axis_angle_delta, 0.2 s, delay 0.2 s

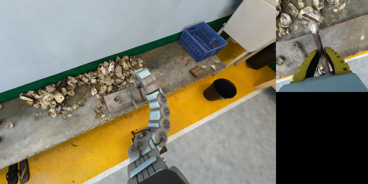R 587 -177 111, 0 0 -100, -12 -99 0, 15. Base. Camera 270 -23 902, 33 -15 -93, -41 -91 0

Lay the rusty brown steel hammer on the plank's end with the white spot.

position: -0.7 -4.4 0.3; rotation: -0.02 0.01 -1.00 17.2; gripper: 0.6
base: 0.0 0.0 0.0
